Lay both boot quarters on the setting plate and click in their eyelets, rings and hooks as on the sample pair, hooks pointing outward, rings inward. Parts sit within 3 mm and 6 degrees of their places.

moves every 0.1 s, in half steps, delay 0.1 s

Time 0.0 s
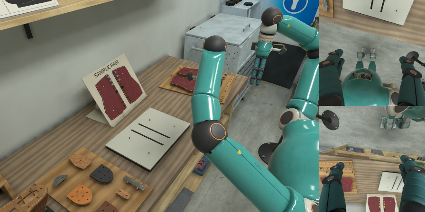C536 R603618477500600500461500408126t500425646i512574647m488574647e668596487 L544628429500600499538501592126t500575645i512426647m488426647e534604364

hold
L486502492501496501500e494496483
L462506479507492504500e484490456
L448508468510488504500e474496441
L443508461511486506500
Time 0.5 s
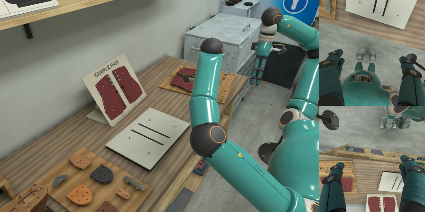C536 R603618477500600500461500408126t500425646i512574647m488574647e668597487 L538629426498600503533498594126t500575645i512426647m488426647e530603356

L440508458510484507500
L440508455511484508500
L440510449511484508500
L440510444510484510500
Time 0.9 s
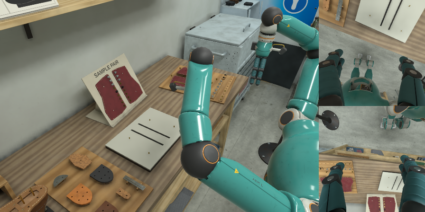C536 R603618477500600500461500408126t500425646i512574647m488574647e668597487 L526631418492599511523492597126t500575645i512426647m488426647e525605346

L439510439510482510500
L439510437510482513500
L440510432510480513500
L446510429510480513500
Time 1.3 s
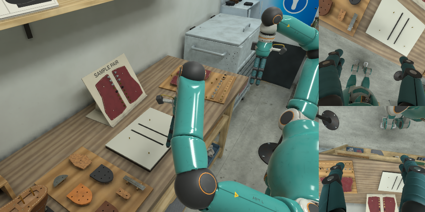C536 R603618477500600500461500408126t500425646i512574647m488574647e668597487 L512633404482597517511485598126t500575645i512426647m488426647e521609329

L450510425509480514500e504514417
L450510422507480516500e511512415
L452512418507480516500
L454514412507480516500
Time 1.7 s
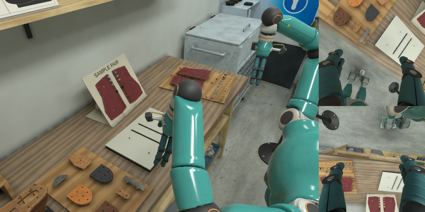C536 R603618477500600500461500408126t500425646i512574647m488574647e668596487 L501635388469593519498479598126t500575645i512426647m488426647e522612311

L459512408506478517500
L462512405504478518500
L469512404504478518500
L473514403504478518500
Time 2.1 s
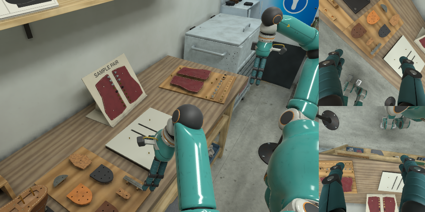C536 R603618477500600500461500408126t500425646i512574647m488574647e668597487 L491638368454587517486473595126t500575645i512426647m488426647e527617292

L478514400500476514500
L483512401497476508500
L486508401497478503500
L490504400497478500500
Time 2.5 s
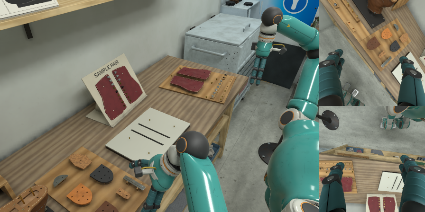C536 R603618477500600500461500408126t500425646i512574647m488574647e668597487 L486641343444582508470471591126t500575645i512426647m488426647e539623273

L497500401497476500500
L501500400496476501500
L505500401494478500500
L511500404496478499500
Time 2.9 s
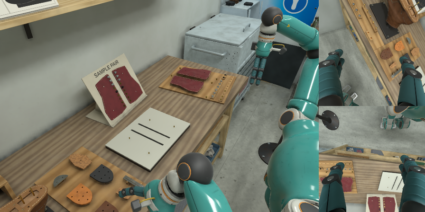C536 R603618477500600500461500408126t500425646i512574647m488574647e668596487 L486641324443582497457473586126t500575645i512426647m488426647e548624265

L517500407497478500500
L520498407497476500500e551516469
L524498408496478499500
L528500412496478499500
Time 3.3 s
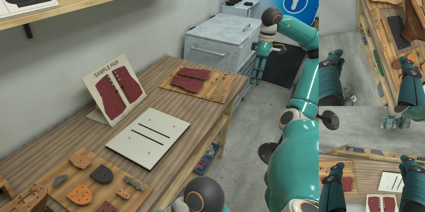C536 R603618477500600500461500408126t500425646i512574647m488574647e668596487 L489641303445582486443474578126t500575645i512426647m488426647e559627258

L532502414496478499500
L537500418497478497500
L539500421497480497500
L541500425497480500500
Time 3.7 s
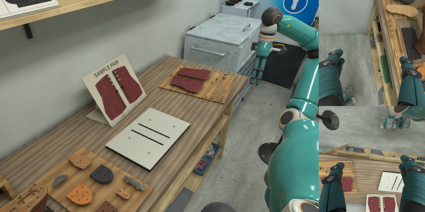C536 R603618477500600500461500408126t500425646i512574647m488574647e668596487 L496641284449582476431477568126t500575645i512426647m488426647e571630253

L544500428497480500500
L544500433497482497500
L545500440497482497500
L548500443499482499500
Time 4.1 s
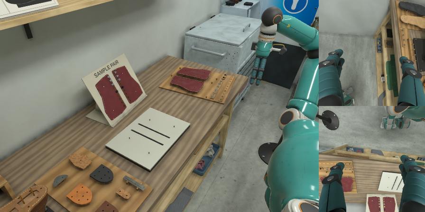C536 R603618477500600500461500408126t500425646i512574647m488574647e668596487 L506641269454582467422479558126t500575645i512426647m488426647e583632250

L548500446499484499500e547514496
L545500452499484499500e537516497
L544500456497484497500e533514498
L542498460497486497500e518528496
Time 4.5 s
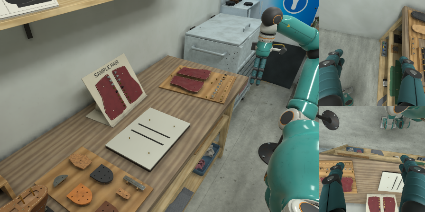C536 R603618477500600500461500408126t500425646i512574647m488574647e668597487 L517641256460582460414481547126t500575645i512426647m488426647e595635249

L532498470499490499500e500536494
L513500487
hold
hold
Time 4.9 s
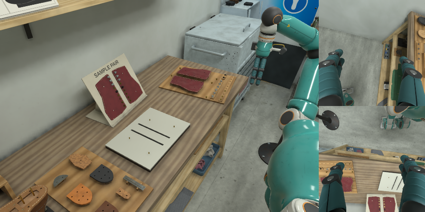C536 R603618477500600500461500408126t500425646i512574647m488574647e668596487 L521641252462582458412481544126t500575645i512426647m488426647e595640248

hold
R501494499e504492493 L500496500
R501482499e511472480 L503484500e506480500
R503466500e515452473 L503466500501500501500e511458500
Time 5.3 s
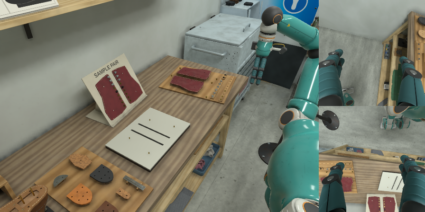C536 R604617477500600500462500408126t500425646i512574647m488574647e668596486 L522640252462582458412481544126t500575645i512426647m488426647e595639248

R503452500501500501500e514440469 L501452499e514442500
R501444499e511436466 L500444500e516432501
R500448500e508440472 L500450500e517432503
R500456500e508446477 L500456500e518436501
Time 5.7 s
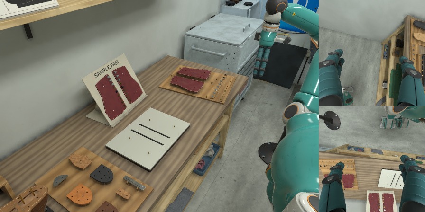C536 R604606477500600501461501408126t500425646i512574647m488574647e671584479 L522629252461582458412481543126t500575645i512426647m488426647e598628248

R500462500e508452486 L500462500e518440501
R500462500e507452490 L500462500e521436501
R499466501e506452494 L500466500e523434503
R496480501e504458499 L499478501e520442500
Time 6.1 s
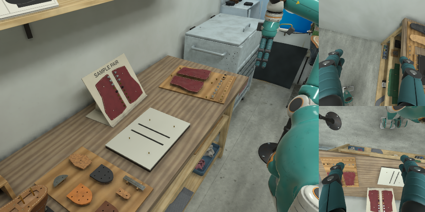C536 R604597477500600501462501408126t500425646i512574647m488574647e672572476 L522620252461582458412481543126t500575645i512426647m488426647e602614249

R494496503499500499500 L496494501499500499500e511468500
hold
hold
hold
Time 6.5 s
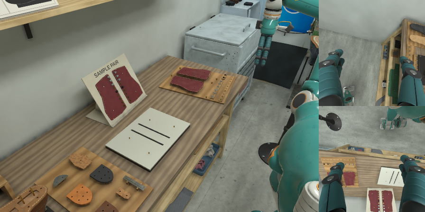C536 R603596478501600500462500408126t500425646i512574647m488574647e672567476 L521619252462582458412482543126t500575645i512426647m488426647e604606249

hold
B501499500
B504497499
B510492498
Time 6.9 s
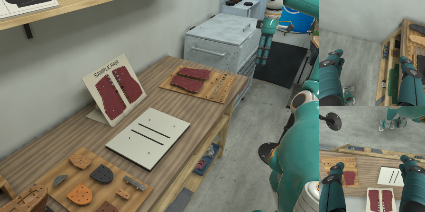C536 R603596478500600500462500408126t500425646i512574647m488574647e672567476 L521619252462582458412481543126t500575645i512426647m488426647e604606249

B517486497
B523481497
B528477496
R499500501 B533473495
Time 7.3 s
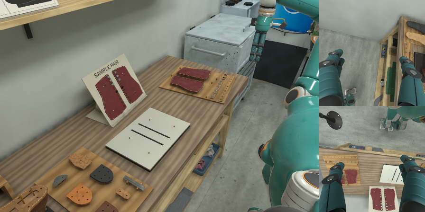C536 R599596487500600500461500408126t500425646i512574647m488574647e669567483 L515619262461582458412481544126t500575645i512426647m488426647e599606257

B537469494
B540467493
B543465493
B545463493
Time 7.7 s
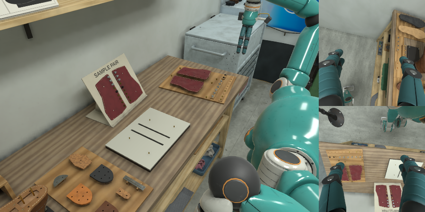C536 R592596506500600500459500409126t500425646i512574647m488574647e662567500 L503619284461582459413481546126t500575645i512426647m488426647e588606275

B545463493
B544463493
B543465493
B541467493
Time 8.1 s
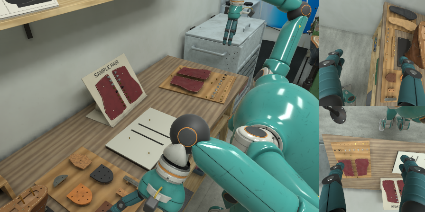C536 R583596530500600500457500410126t500425646i512574647m488574647e653567522 L490619309460582460414482548126t500575645i512426647m488426647e574606299

B538469494
B534472495
B529476495
B524480496
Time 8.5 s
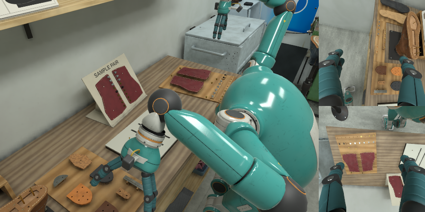C536 R575596552500600500455500411126t500425646i512574647m488574647e644567545 L478619332459582460415482549126t500575645i512426647m488426647e560606323

B518485497
B512490498
B506495499
hold
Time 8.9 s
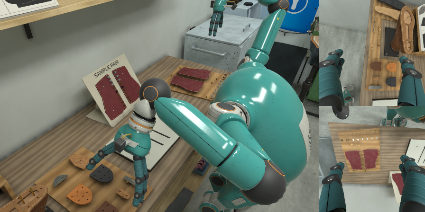C536 R573596559500600500455500411126t500425646i512574647m488574647e642567551 L474619340459582461415482550126t500575645i512426647m488426647e556606330

hold
hold
hold
hold
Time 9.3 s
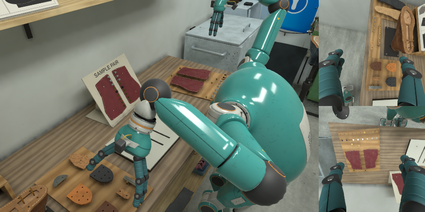C536 R573596558500600500455500411126t500425646i512574647m488574647e642567551 L474619340459582461415482550126t500575645i512426647m488426647e556606330

hold
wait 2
R499500502500498500500
R497502503500496500500
R496504505500492500500
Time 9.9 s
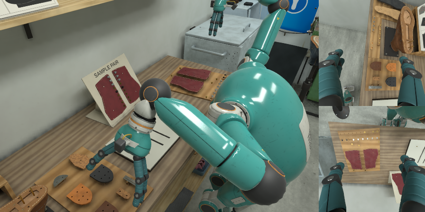C536 R573596558500600500456500410126t500425646i512574647m488574647e641567551 L474619340459582461415482550126t500575645i512426647m488426647e556606330

R494506508500486500500e495500503
R491508511499482502500e495498503
R487510512499478502500e492500506
R485512514499474502500e489502509
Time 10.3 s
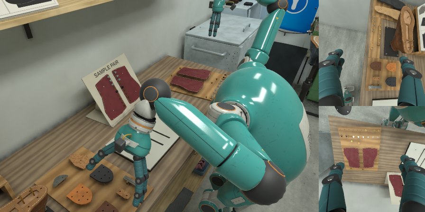C536 R571597560500600500466500406126t500425646i512574647m488574647e641567552 L474619340459582461415481550126t500575645i512426647m488426647e556606330

R484514518499472502500e488504511
R483514520499468502500e487502512
R481518523500462500500e485502514
R479520524502460501500e486504517
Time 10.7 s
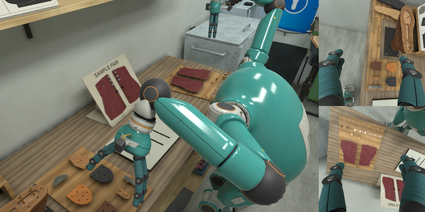C536 R567600564499600499489498401126t500425646i512574647m488574647e638568555 L474619340459582461415481550126t500575645i512426647m488426647e556606330

R479522527499458502500e486506517
R480526530499454502500e486508517
R478528529500450503500e486508517
R478530532500448503500e486510520
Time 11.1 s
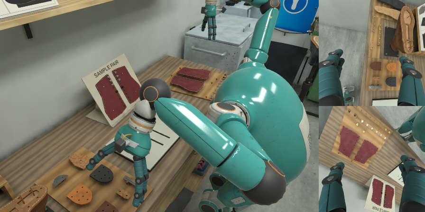C536 R563606570499600498522498402126t500425646i512574647m488574647e635569558 L474619340459582461415482550126t500575645i512426647m488426647e556606330

R479532534499446504500e486510520
R479534534500446503500e486510520
R480536536502442504500e485512521
R482538537502440504500e486514520
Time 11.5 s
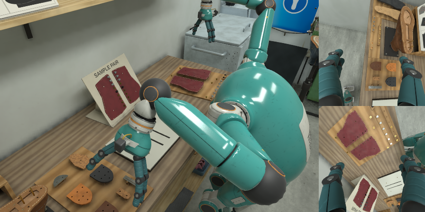C536 R558613577498600497559499419126t500425646i512574647m488574647e631571563 L474619340459582461415481550126t500575645i512426647m488426647e556606330

R483542538500440503500e485516521
R483542538500440503500e485516521
R485544540502438504500e487516521
R488546539502440504500e490516521
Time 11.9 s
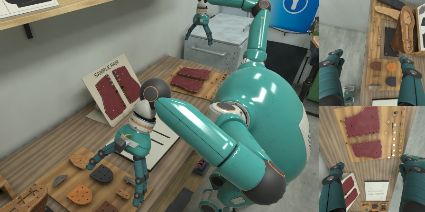C536 R555622585497600496589500454126t500425646i512574647m488574647e628574567 L474619340459582461415482550126t500575645i512426647m488426647e556606330

R490548539503438503500e490518521
R492548538503440503500e492520519
R494548537503440503500e493520518
R496548539503440503500e493520518
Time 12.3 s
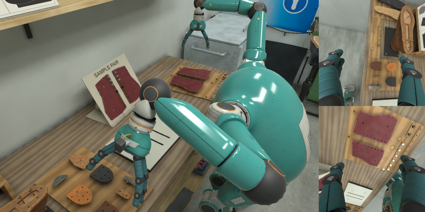C536 R553634595497600496600503504126t500425646i512574647m488574647e625579573 L474619340459582461415482550126t500575645i512426647m488426647e556606330

R497546537503442503500e494518516
R501546535503444503500e497520516
R505546534503444503500e498520514
R505546534504446501500e498520514
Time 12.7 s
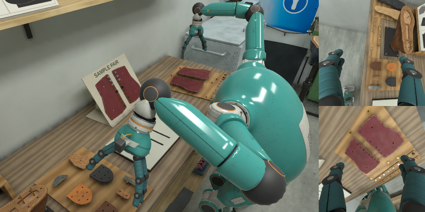C536 R553643602497600496591504540126t500425646i512574647m488574647e624582576 L474619340459582461415482550126t500575645i512426647m488426647e556606330

R505544531504450501500e498518514
R507542529503452500500e498516512
R509540526503454500500e498516512
R510536525503458500500e501516511
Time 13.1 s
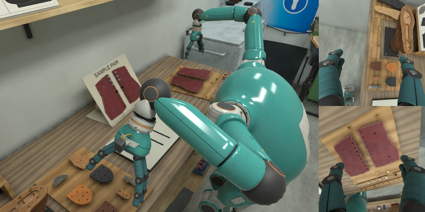C536 R555652608498600498570503571126t500425646i512574647m488574647e623586579 L474619340459582461415481550126t500575645i512426647m488426647e556606330

R512534523503462500500e501514508
R510532522503464500500e501514508
R508528518501468498500e501514508
R508524515500472500500e500510506
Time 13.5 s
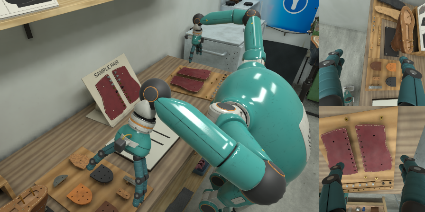C536 R557660614499600499544501590126t500425646i512574647m488574647e623590581 L474619340459582461415481550126t500575645i512426647m488426647e556606330

R508524515500476500500
R508518512503480500500
R505514510503484500500
R505510507500488500500
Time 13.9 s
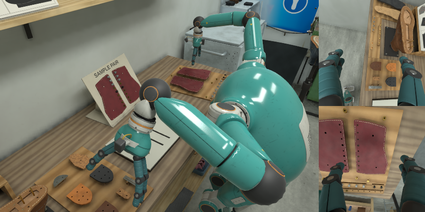C536 R559664616500600500531500595126t500425646i512574647m488574647e624592582 L474619340459582461415482550126t500575645i512426647m488426647e556606330

R503506505500492500500
R502504501
R500502500
hold
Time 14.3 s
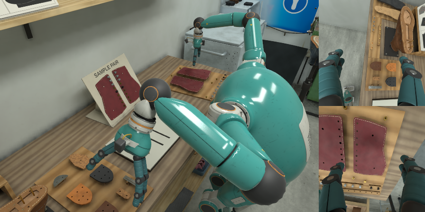C536 R560665617500600500526500597126t500425646i512574647m488574647e624593582 L474619340459582461415481550126t500575645i512426647m488426647e556606330

hold
R496538489500498500500
R493576481
R496578486
R498560496500500500500
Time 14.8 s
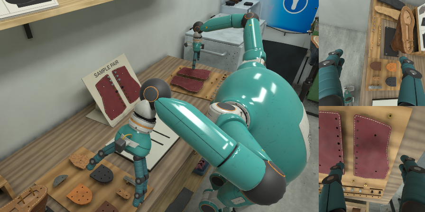C536 R559674615500600500525500597126t500425646i512574647m488574647e622594583 L474619340459582461415481550126t500575645i512426647m488426647e556606330

R500546500
R500536500
R500526500
R500520500
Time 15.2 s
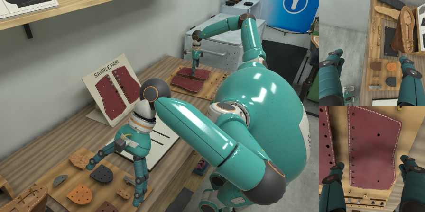C536 R559685614500600500525500597126t500425646i512574647m488574647e618594584 L474619340459582461415482550126t500575645i512426647m488426647e556606330

R500512500
R499506502
R499504502
R500502500
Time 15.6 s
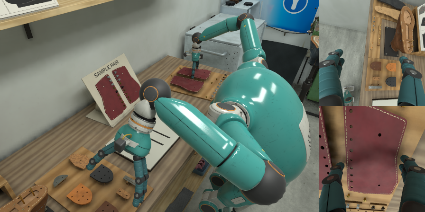C536 R559687615500600500525500597126t500425646i512574647m488574647e617595584 L474619340459582461415482550126t500575645i512426647m488426647e556606330

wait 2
Rt500504500i500496500m500496500
Rt500512500i500488500m500488500
hold
Rt500503501i500499501m500499501
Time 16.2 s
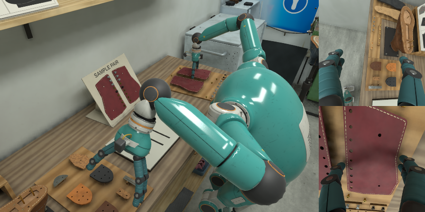C536 R559688615500600500525500597121t500430646i512569647m488569647e617595584 L474619340459582461415482550126t500575645i512426647m488426647e556606330

Rt500513504i500494503m500490504
Rt500526505i500483504m500479505
Rt500531503i500477503m500473504
R500496500t500530503i500479503
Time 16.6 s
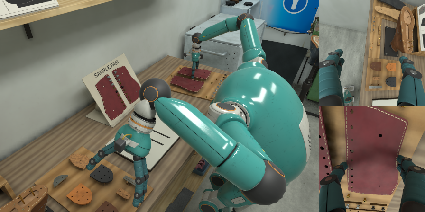C536 R559688614500600500525500597114t500434647i512564649m488568648e617595584 L474619340459582461415481550126t500575645i512426647m488426647e556606330

R500490500t500532502i500478502m500472503
R500478500m500472503
R500470500
R500464500
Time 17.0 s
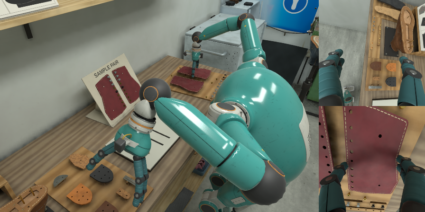C536 R559684615500600500525500597113t500434647i512562649m488566648e619594584 L474619340459582461415482550126t500575645i512426647m488426647e556606330

R500466500
R500476500
R498486499
R500492500
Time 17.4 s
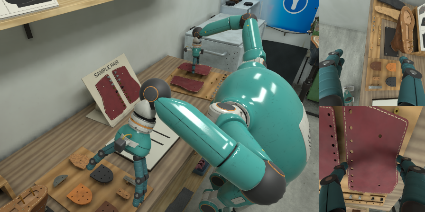C536 R559679615500600500525500597113t500434647i512562648m488566648e621594583 L474619340459582461415481550126t500575645i512426647m488426647e556606330

hold
hold
hold
R498500499
Re506516508
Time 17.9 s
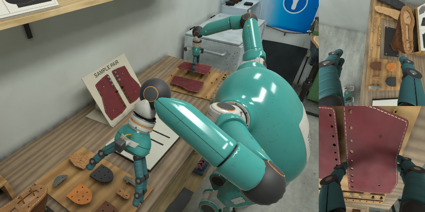C536 R559678615500600500525500597113t500434647i512562648m488566648e621594583 L474619340459582461415482550126t500575645i512426647m488426647e556606330

Re515530513
R502500501e515532513
Re512528510
hold
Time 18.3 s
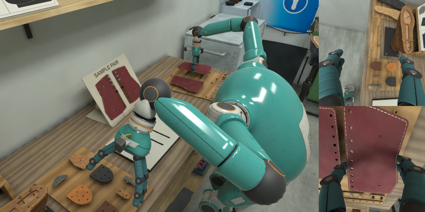C536 R559678614500600500525500597113t500434647i512562648m488566648e624600586 L474619340459582461415481550126t500575645i512426647m488426647e556606330

Re503514505
hold
Re506514505
hold
